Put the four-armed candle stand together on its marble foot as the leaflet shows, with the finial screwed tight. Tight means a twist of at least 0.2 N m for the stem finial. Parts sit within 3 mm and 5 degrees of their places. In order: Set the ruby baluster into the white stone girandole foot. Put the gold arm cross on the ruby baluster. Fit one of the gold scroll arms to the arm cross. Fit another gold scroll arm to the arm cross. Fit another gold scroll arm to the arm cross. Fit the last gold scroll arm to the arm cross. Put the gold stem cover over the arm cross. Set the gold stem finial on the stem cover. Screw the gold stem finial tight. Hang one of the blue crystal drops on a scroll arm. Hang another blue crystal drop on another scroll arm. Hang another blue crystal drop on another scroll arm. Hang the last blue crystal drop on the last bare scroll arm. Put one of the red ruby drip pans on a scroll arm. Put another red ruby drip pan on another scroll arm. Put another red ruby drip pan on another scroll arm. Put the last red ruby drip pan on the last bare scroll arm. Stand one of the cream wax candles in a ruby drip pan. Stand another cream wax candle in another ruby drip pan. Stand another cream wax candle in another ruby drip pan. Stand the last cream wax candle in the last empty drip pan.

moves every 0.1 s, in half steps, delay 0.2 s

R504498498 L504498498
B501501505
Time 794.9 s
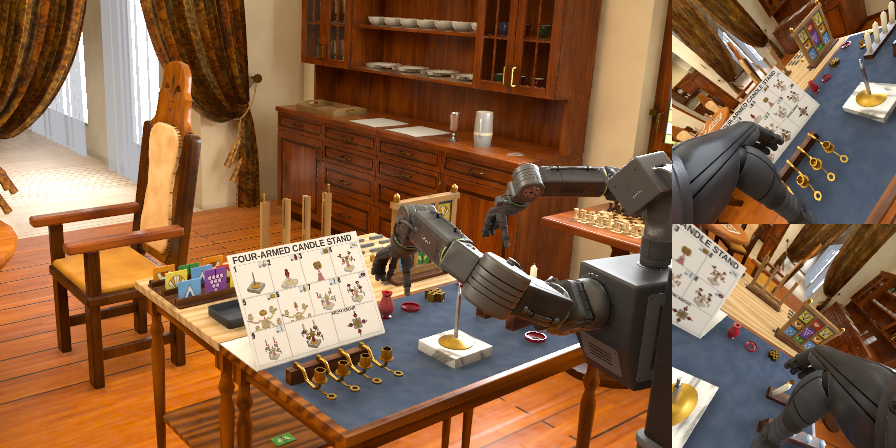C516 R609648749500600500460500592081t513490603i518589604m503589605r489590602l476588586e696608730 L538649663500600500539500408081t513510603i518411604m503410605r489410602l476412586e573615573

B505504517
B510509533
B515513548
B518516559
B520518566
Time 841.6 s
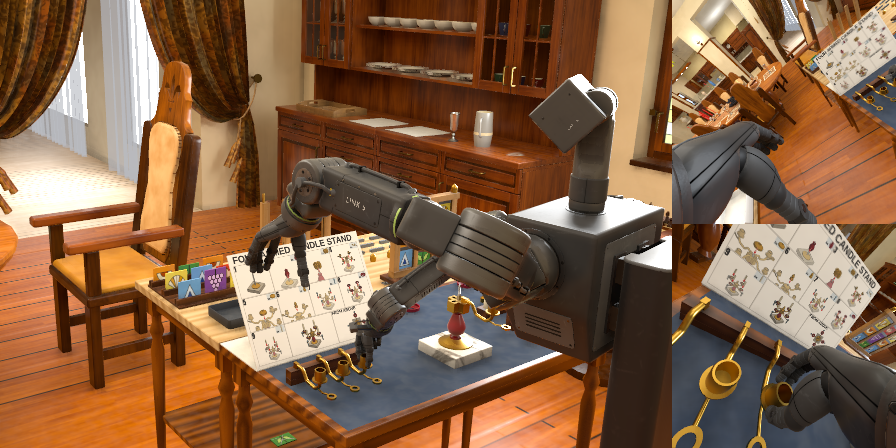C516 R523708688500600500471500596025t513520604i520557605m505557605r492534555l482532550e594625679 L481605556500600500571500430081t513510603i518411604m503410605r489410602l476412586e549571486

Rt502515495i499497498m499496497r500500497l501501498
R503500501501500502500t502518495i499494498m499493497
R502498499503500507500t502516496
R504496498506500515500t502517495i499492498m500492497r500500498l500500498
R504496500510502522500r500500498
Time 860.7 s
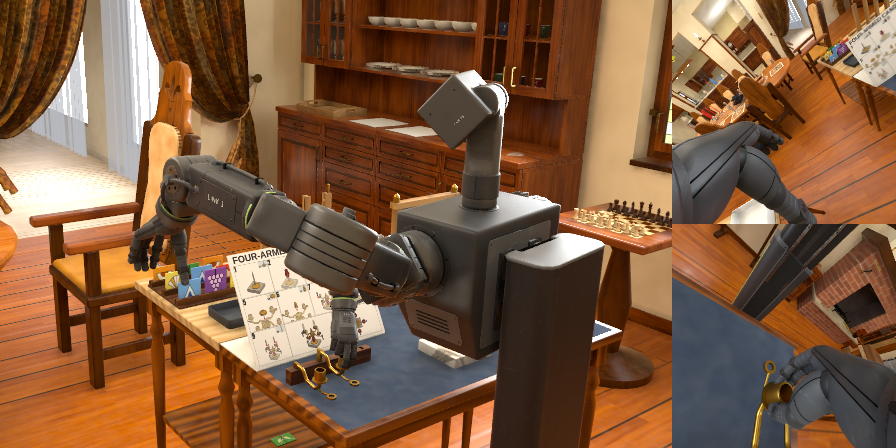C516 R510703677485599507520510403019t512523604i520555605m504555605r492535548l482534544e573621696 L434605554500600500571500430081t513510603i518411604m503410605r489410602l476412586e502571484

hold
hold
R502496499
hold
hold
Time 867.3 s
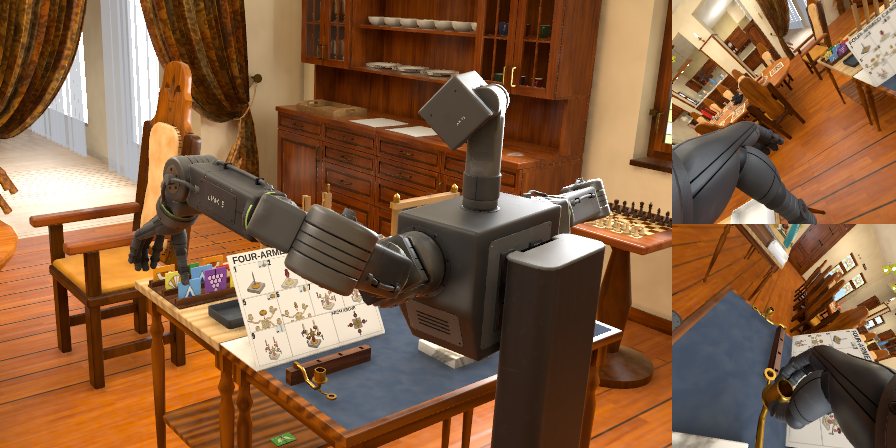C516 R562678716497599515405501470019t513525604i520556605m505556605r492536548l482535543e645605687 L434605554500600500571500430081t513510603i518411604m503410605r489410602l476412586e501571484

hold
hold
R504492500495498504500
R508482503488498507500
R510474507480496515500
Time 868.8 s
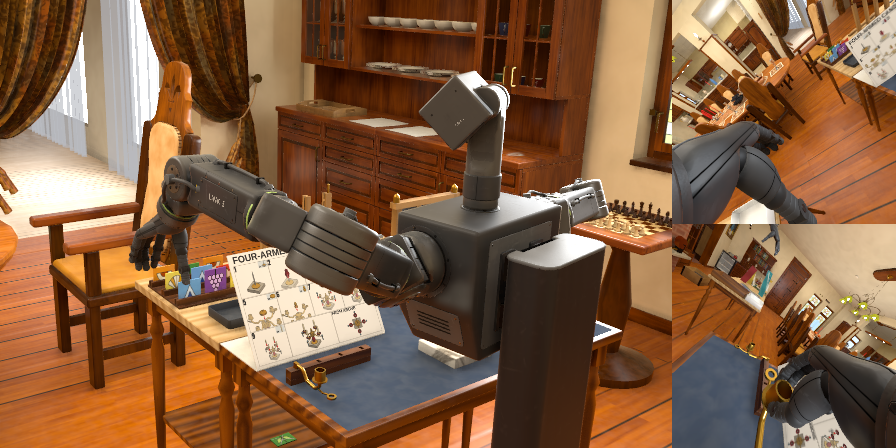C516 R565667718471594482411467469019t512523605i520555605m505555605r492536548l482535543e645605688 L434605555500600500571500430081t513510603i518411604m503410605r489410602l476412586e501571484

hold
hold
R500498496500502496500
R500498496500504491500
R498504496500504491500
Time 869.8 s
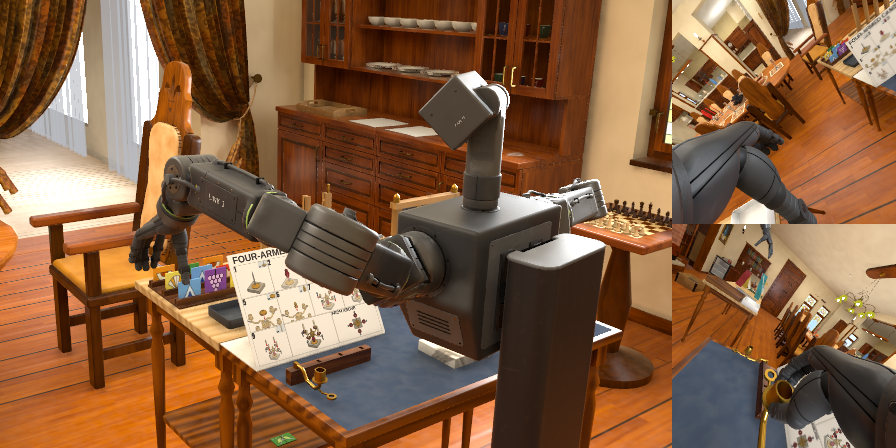C516 R564667718472594479410467472019t511523604i520555605m505555605r492536548l482535543e644605688 L434605554500600500571500430081t513510603i518411604m503410605r489410602l476412586e501571484

R506502493499500498500
R500502496498498495500
R494506501498498490500
R489510505500498485500t503517495m500491497
R489516505500498480500e476498519
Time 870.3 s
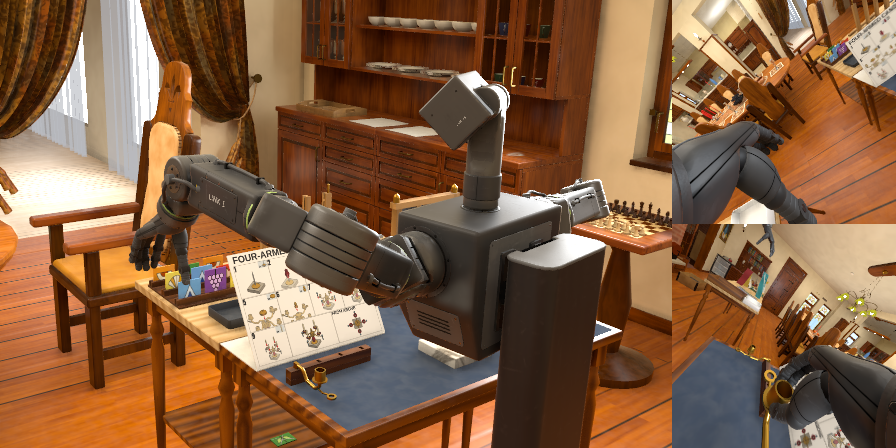C516 R565668716474594479410468472019t510523604i520555605m505555605r492536548l482535543e645605687 L434605554500600500571500430081t513510603i518411604m503410605r489410602l476412586e501571484

R488520503503498477500
R490528498507498477500t503514496i499491497m501492497r500501499
R488534492511500480500t502511497i499493497m501493498
R490534491511500484500
R492532492510500489500i498492497m500494498
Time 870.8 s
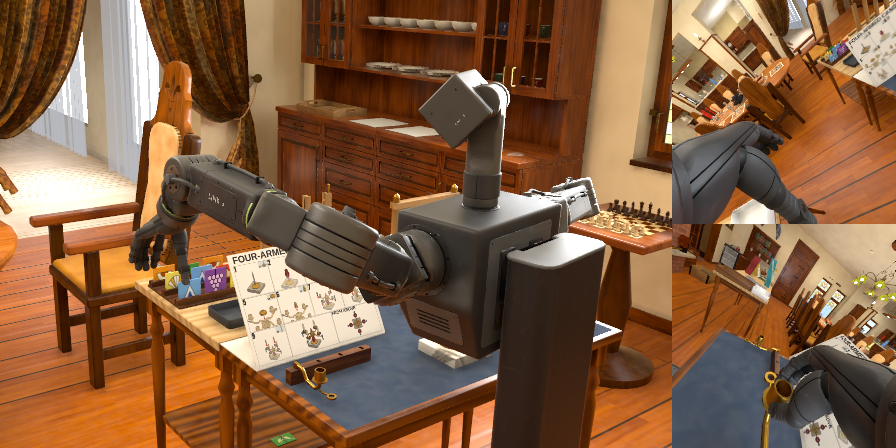C516 R563672717488597480406482470020t512523604i520556605m505556605r492536547l482535543e641605690 L434605554500600500571500430081t513510603i518411604m503410605r489410602l476412586e501570484

R495526493509500490500
R497522497509500490500
R499514498t502512497i498490497
R499506498
hold
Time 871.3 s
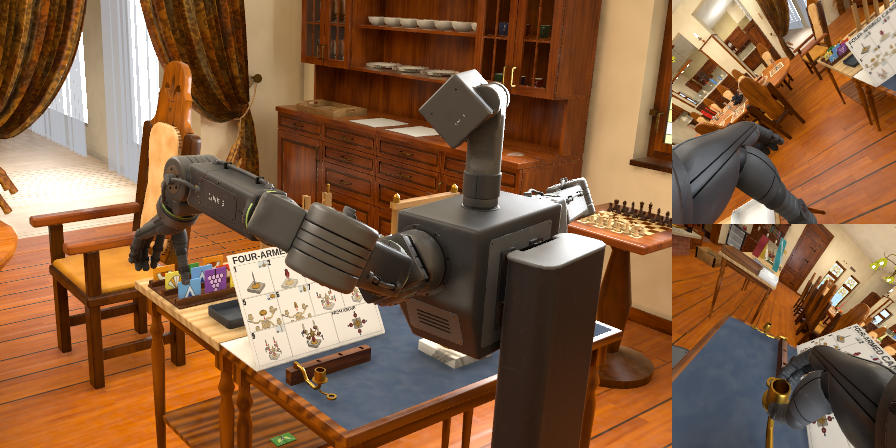C516 R562678716497599487405493469021t512523604i520557605m506556605r492537547l482535543e638606692 L434605554500600500571500430081t513510603i518411604m503410605r489410602l476412586e501570484

Rt502513497
hold
Rt502514496
R502496499497500503500
R503488501493500505500t502515496i499489497m499494498
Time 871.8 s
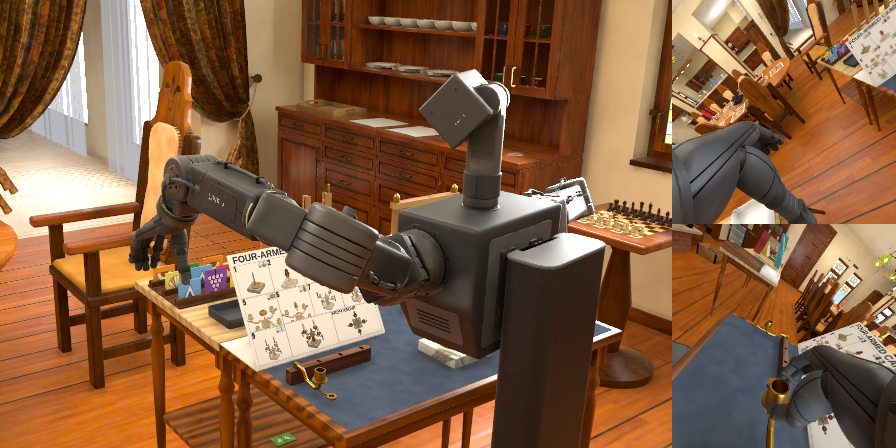C516 R562679716498599488405495469021t512522604i519557605m506555605r492537547l482535543e638606692 L434605554500600500571500430081t513510603i518411604m503410605r489410602l476412586e501570484

R505482502486498508500t502516496
R509476505477498512500
R510472507472496517500t502517495m500494498
R508470508469496518500i499489497
R507470510467496519500t502519494i499488496m500493497
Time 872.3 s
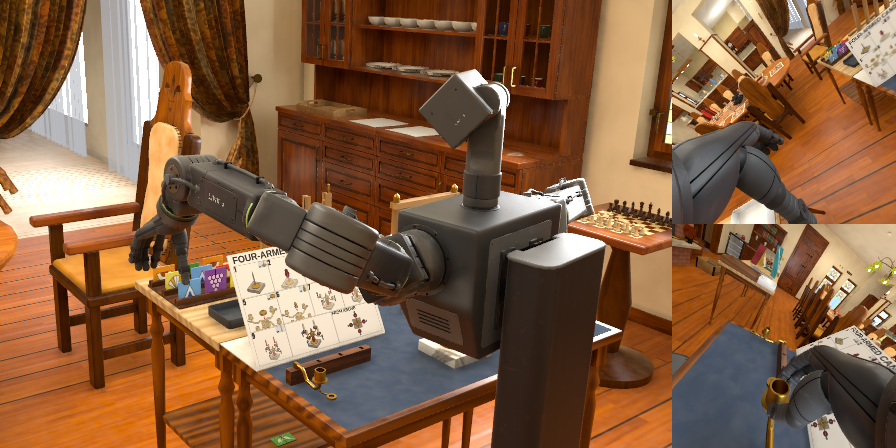C516 R562676717494598480406488469021t512522604i519557605m505555605r492537547l482535543e638606692 L434605554500600500571500430081t513510603i518411604m503410605r489410602l476412586e501570484

R507470510465496520500
R507470510466496522500
R508468509468496521500m500493498
R508470508469496520500
R506476504474498516500
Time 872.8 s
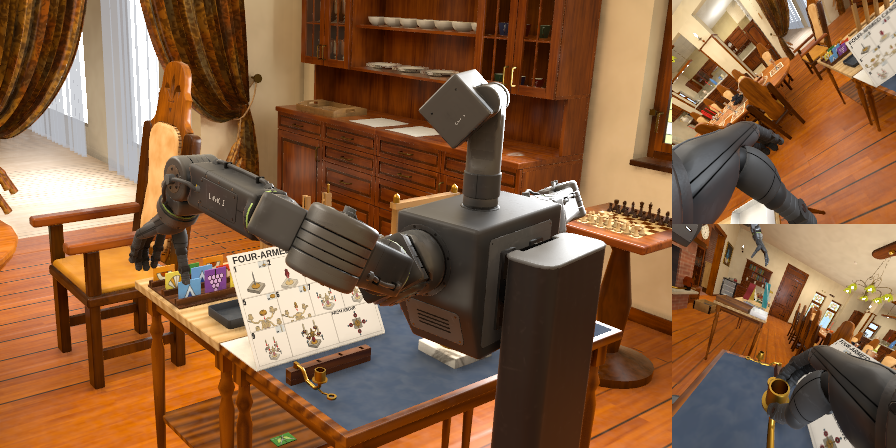C516 R563670718482589457410468472021t512522604i520556605m505554605r492537547l482535543e634608694 L434605555500600500571500430081t513510603i518411604m503410605r489410602l476412586e501570484

R504484500481498511500
hold
R502496499496500502500
hold
hold
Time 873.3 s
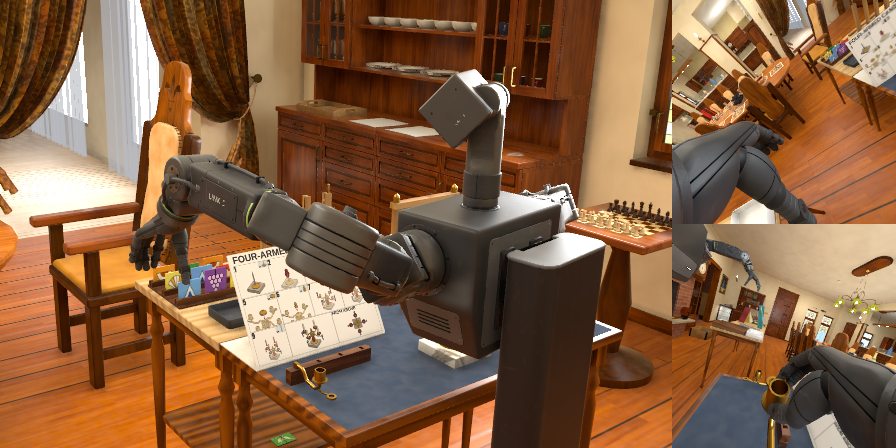C516 R564666719476580445413457476020t512522604i520556605m506554605r492537547l482535543e630611695 L434605555500600500571500430081t513510603i518411604m503410605r489410602l476412586e501570484

hold
R503500497499500498500
R502500495498502496500
R504502494498502495500t504519494i498489497
R506504493
R506504493500504496500
R506504493500504496500
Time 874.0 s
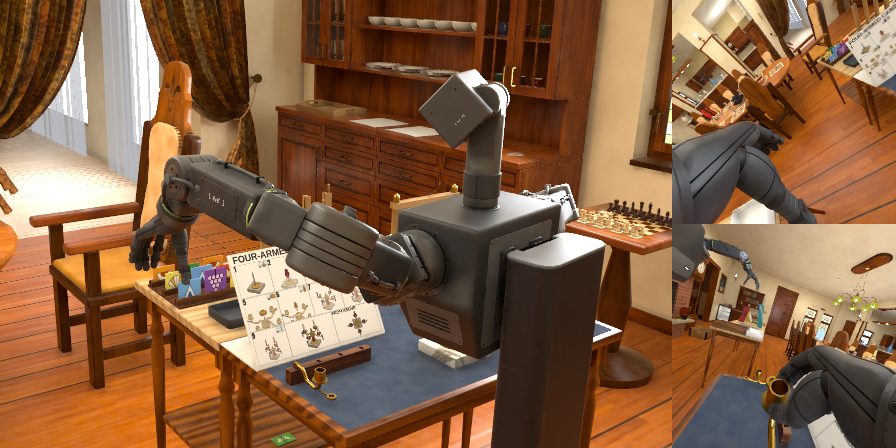C516 R564666718477580445412459477020t511522604i520556605m506555605r492537547l482535543e631611695 L434605554500600500571500430081t513510603i518411604m503410605r489410602l476412586e501570484

R506502493
R506500493
hold
hold
hold
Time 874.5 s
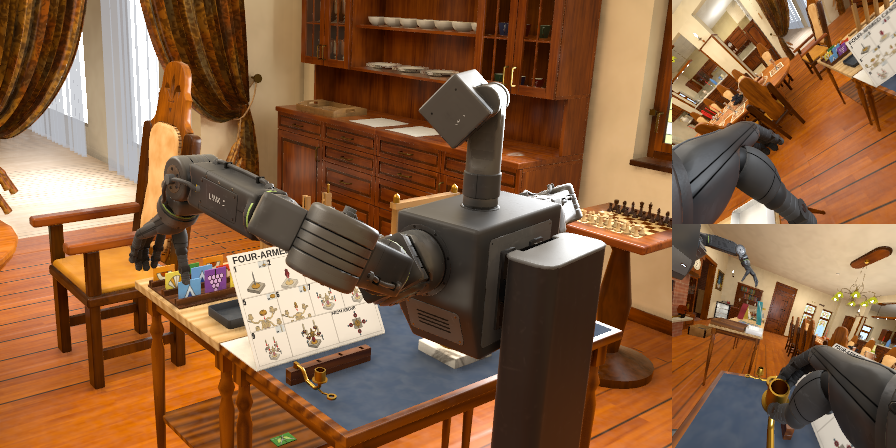C516 R565667717478581445411461478020t512522604i519556605m506554605r492537547l482535543e632610695 L434605554500600500571500430081t513510603i518411604m503410605r489410602l476412586e501570484

R497504499498500495500
R495510502496500486500
R493516503496500482500
R492518501498498481500
R493520499502498484500
R492518497502498486500
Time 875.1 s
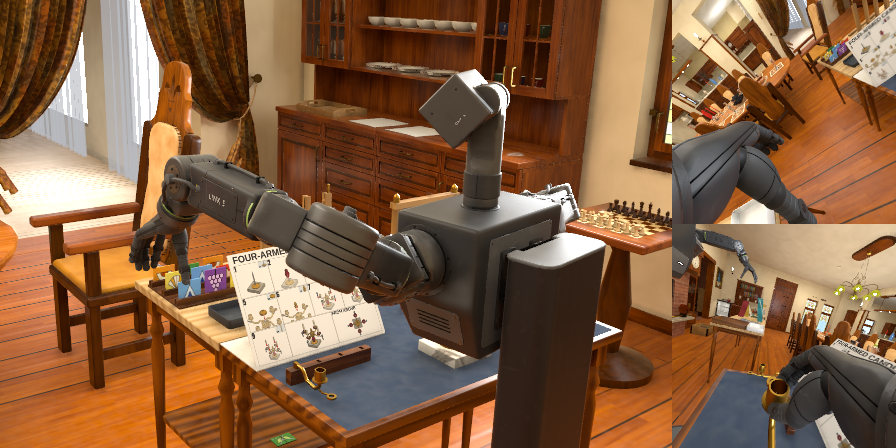C516 R564669718484581444408467479020t512523604i519557605m506555605r492537547l482535543e630611696 L434605554500600500571500430081t513510603i518411604m503410605r489410602l476412586e501570484

R495512498502500490500
hold
hold
hold
hold
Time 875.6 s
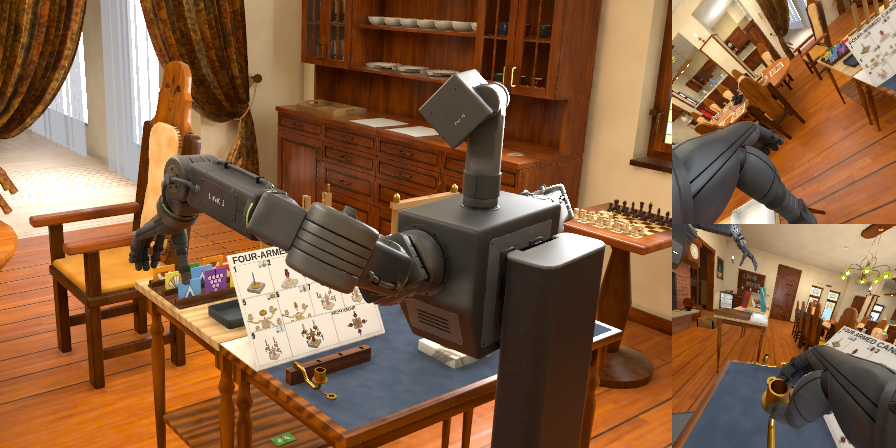C516 R563672718491583444406475477020t512522604i519556605m506555605r492537547l482535543e628611696 L434605554500600500571500430081t513510603i518411604m503410605r489410602l476412586e501570484

R500510496503498497500
R498522495503498492500
R498530495506498489500
R498532495506498489500
R497526493508500488500
R497520493509500490500
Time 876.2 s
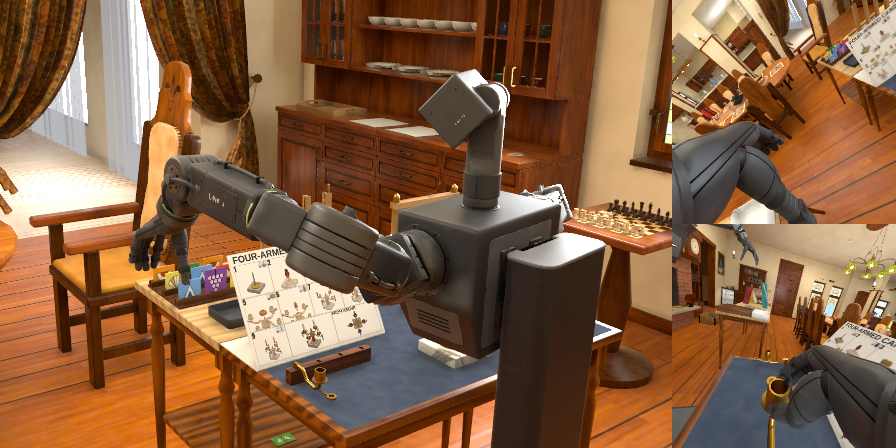C516 R563675717495584446405479476020t512523604i519556605m506555605r492537547l482535543e627612697 L434605554500600500571500430081t513510603i518411604m503410605r489410602l476412586e501570484

R498512495
hold
hold
hold
R502498499500500500500
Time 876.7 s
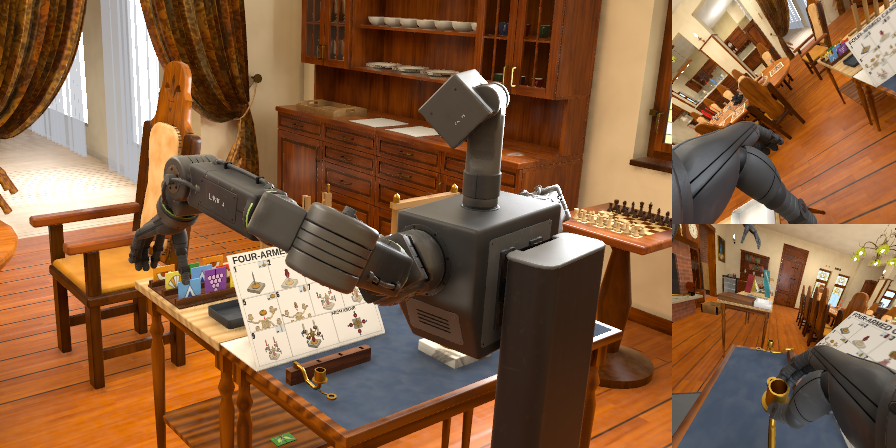C516 R562679717500587450404486475020t512523604i519557605m506555605r492537547l482535543e626612697 L434605554500600500571500430081t513510603i518411604m503410605r489410602l476412586e501570484

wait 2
Rt502510498i499494499m500497499
R502500499t500499500i500500501m500499500
Ri500501500m500501500
R501498497t500498500i500501500m500501500
R501492497t500498500i500502499m500502500
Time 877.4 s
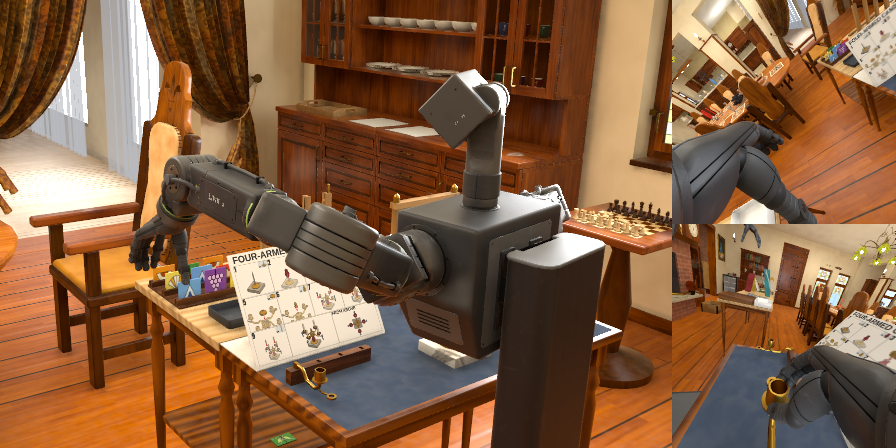C516 R562679717501587450404486475022t512522605i520558606m506555606r492537547l482535543e626612697 L434605554500600500571500430081t513510603i518411604m503410605r489410602l476412586e501570484

R501484497t500497500i500503500m500503500
R501472497t500494500i500507500m500508500r500498502l500499502
R500462496r500499503l501498503
R495448493504490500500i500502500r500498506l501498505
R485440487506480499500r500499504
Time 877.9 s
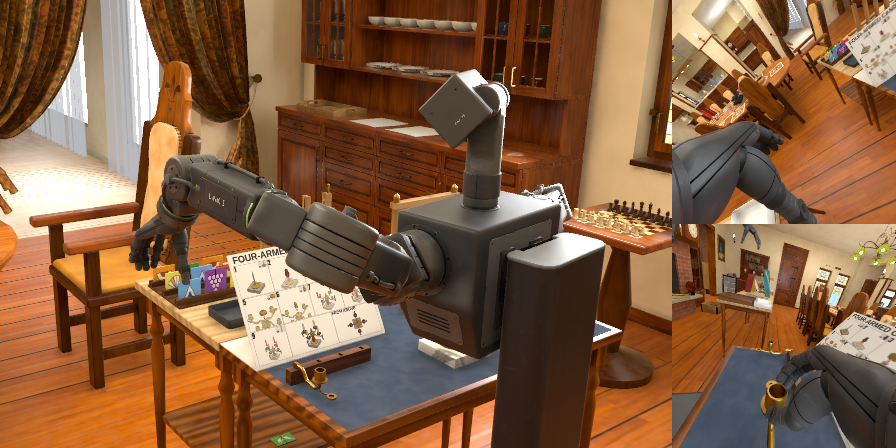C516 R562676716501587450404486475033t512517605i520563606m506561606r492536548l482534544e627611697 L434605555500600500571500430081t513510603i518411604m503410605r489410602l476412586e501570484

R466434473511468500500l500500503
R446438456513462501500r500500502
R429450442514456502500l500500502
R416468434515454504500r500500502
R413484431516454506500
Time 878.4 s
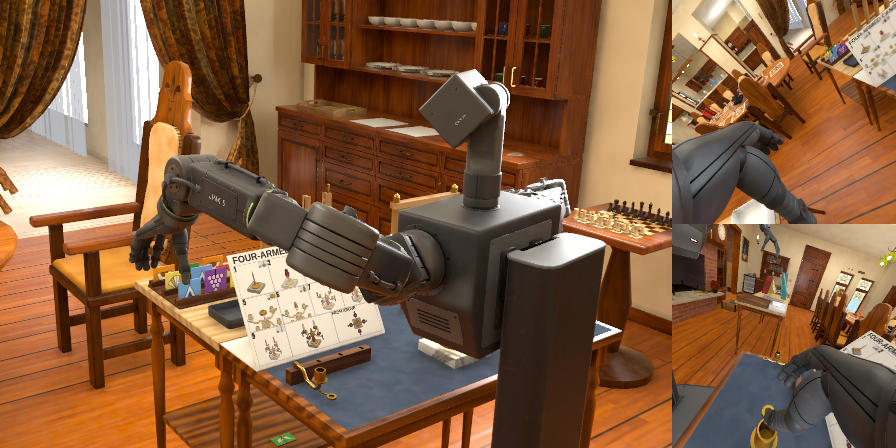C516 R556665712509590457410488458037t512514605i520564606m506565606r492534553l482533549e627608697 L434605555500600500571500430081t513510603i518411604m503410605r489410602l476412586e501570484

R412498429514454507500e424500520
R414510429515454509500r500500501e418502518
R414518429515454509500e412504514
R414524429513454510500
R413528427513454510500
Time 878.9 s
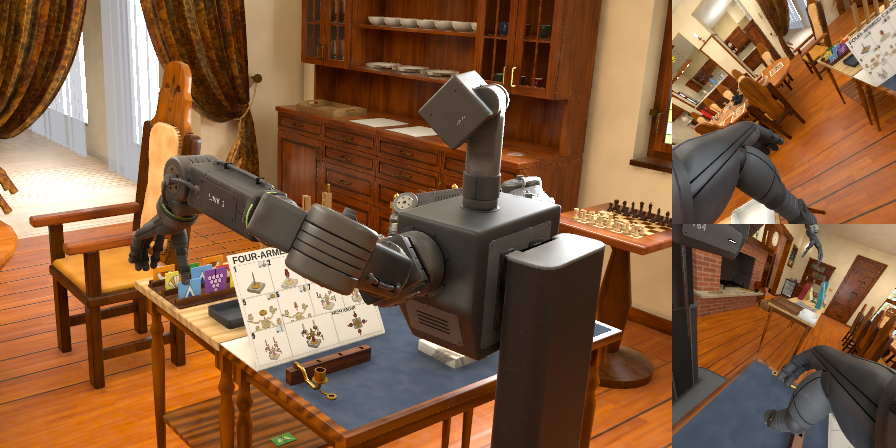C516 R539663699517594471429491430037t512514605i520564606m506565606r492534555l482533550e613607701 L434605554500600500571500430081t513510603i518411604m503410605r489410602l476412586e501571484

R417534430512454512500
R420538432512454512500e401518493
R422542436511454515500e397508489
R423548435511454515500e390504483
R427554438509454516500
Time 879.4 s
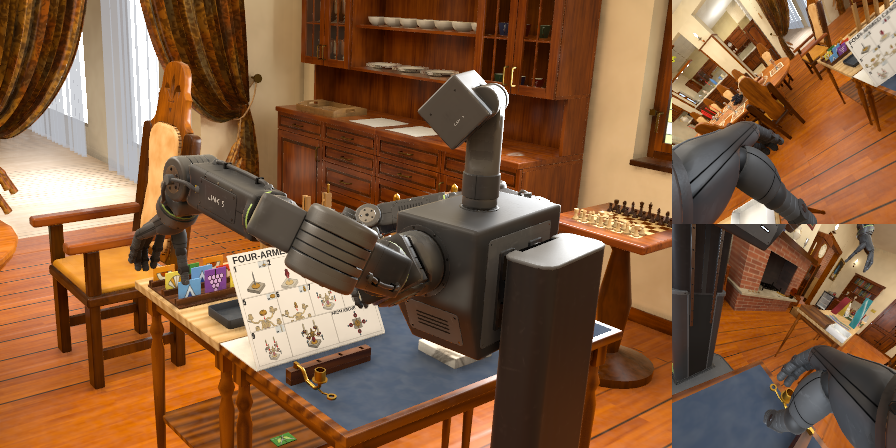C516 R521670685518597485456494410037t512514605i520564606m506565606r492534555l482533550e594611702 L434605554500600500571500430081t513510603i518411604m503410605r489410602l476412586e501571484

R429558442509454516500
R431564443507454516500e402534460
R435568446507454516500e397528454
R442576451505454517500e405532448
R451582458505454517500
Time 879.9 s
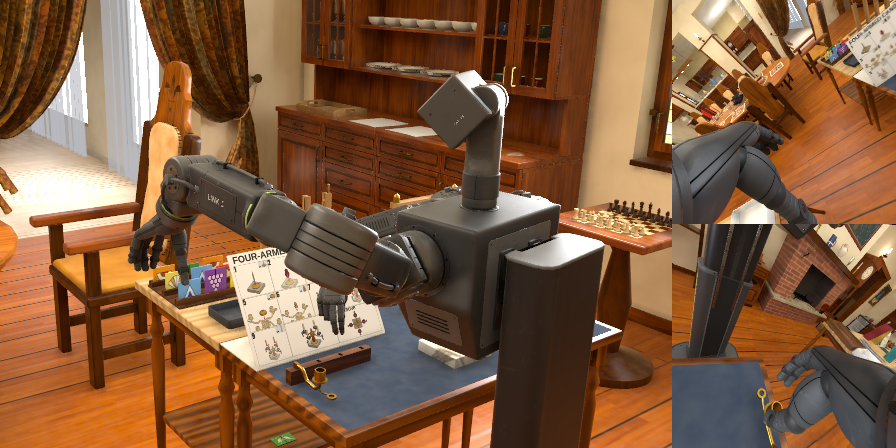C516 R506682673511599495488496401037t512514605i520564606m506565606r492534555l482533550e572614697 L434605554500600500571500430081t513510603i518411604m503410605r489410602l476412586e501571484

R465582470505458515500
R478572479504466514500
R491550489502478510500
hold
hold
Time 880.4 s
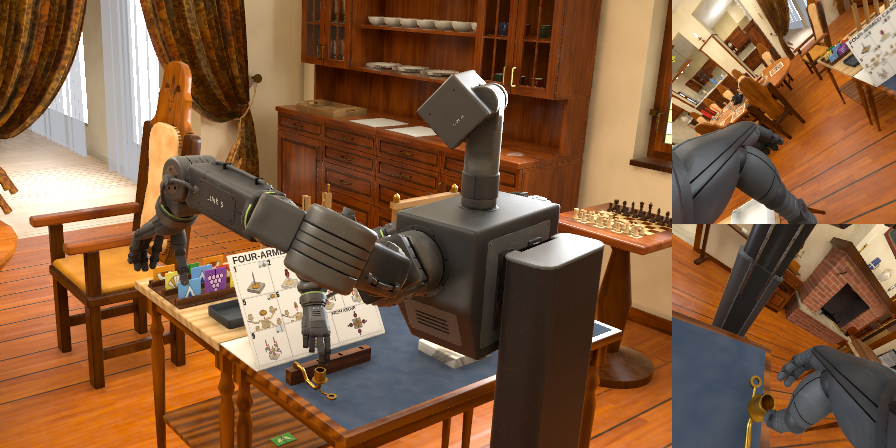C516 R497698666502600500518499402037t512514605i520564606m506565606r492534555l482533550e556623686 L434606554500600500571500430081t513510603i518411604m503410605r489410602l476412586e502570484

hold
hold
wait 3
R503498503
hold
hold
